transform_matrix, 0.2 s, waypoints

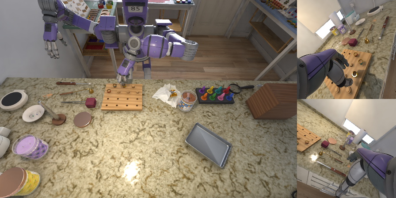R 297 -438 207, 0 0 -100, 99 -12 0, 96, tips 15 -12 123, 21 106 124, 4 106 125, -13 107 122. L 423 -78 87, -1 1 -100, -80 60 1, 40, tips 14 -19 124, 24 -75 125, 7 -74 125, -10 -40 66. Base. Camera 1003 16 694, -57 6 -82, 5 100 4
right matrix: 0.122 0.993 0.004 0.297 0.993 -0.122 0.003 -0.438 0.003 0.003 -1.000 0.207; gripper: 0.096; thumb: 0.015 -0.012 0.123; index: 0.021 0.106 0.124; middle: 0.004 0.106 0.125; ring: -0.013 0.107 0.122
left matrix: -0.596 -0.803 -0.005 0.423 -0.803 0.596 0.006 -0.078 -0.002 0.008 -1.000 0.087; gripper: 0.040; thumb: 0.014 -0.019 0.124; index: 0.024 -0.075 0.125; middle: 0.007 -0.074 0.125; ring: -0.010 -0.040 0.066
base: 0.000 0.000 0.000

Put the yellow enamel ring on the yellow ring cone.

right matrix: 0.122 0.993 0.004 0.297 0.993 -0.122 0.004 -0.437 0.004 0.004 -1.000 0.207
left matrix: -0.607 -0.795 0.004 0.424 -0.795 0.607 0.002 -0.086 -0.004 -0.001 -1.000 0.066; thumb: 0.015 -0.020 0.124; index: 0.023 -0.074 0.125; middle: 0.007 -0.073 0.125
